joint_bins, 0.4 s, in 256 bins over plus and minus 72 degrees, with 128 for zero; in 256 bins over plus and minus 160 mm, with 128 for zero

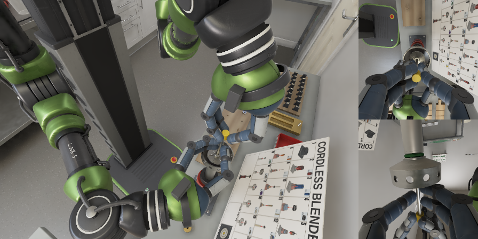R joints 15 -8 101 -91 64 3, 475 -83 1117, 2 100 0, -100 2 0, 4, tips 0 -11 145, 12 11 146, -12 10 146. L joints -42 21 114 -27 -102 -150, 479 -76 1167, 0 0 -100, 100 2 0, 2, tips 0 11 145, 12 -9 146, -12 -7 145. Torso joints 772. Base. Camera 521 -265 1434, -38 47 -79, 78 63 0

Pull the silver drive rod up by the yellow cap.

128 128 128 128 128 128 2 128 128 128 128 128 128 128 127 128 128 128 128 128 128 128 13 128 127 128 128 128 129 128 127 129 128 128 128 128
